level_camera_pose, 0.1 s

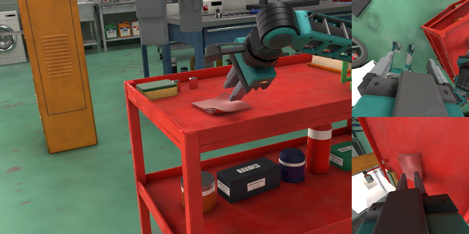R 110 221 781, -26 70 67, 26 72 -65, 22. L -5 47 453, 0 100 0, 40 0 92, 94. Camera 1094, -2 33 94, 100 7 0
R527555445474570567526572435022 L499512363500600500540500592094

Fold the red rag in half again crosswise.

R528553445477577559529563428022
